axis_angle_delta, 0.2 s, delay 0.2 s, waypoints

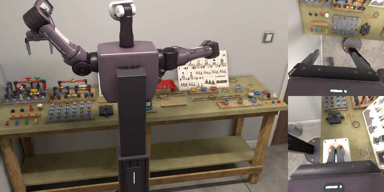R 410 -165 170, 0 62 -79, 100 0 0, 6. L 314 466 496, 0 0 -100, 0 -100 0, 110. Base. Camera -1292 133 1064, 86 -14 -49, -16 -99 0

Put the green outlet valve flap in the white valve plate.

right position: 0.0 0.0 -0.2; rotation: -0.94 -0.18 0.30 0.4; gripper: 1.2
left position: -0.1 0.0 0.1; rotation: 0.45 -0.86 0.22 0.1
base: 0.0 0.0 0.0
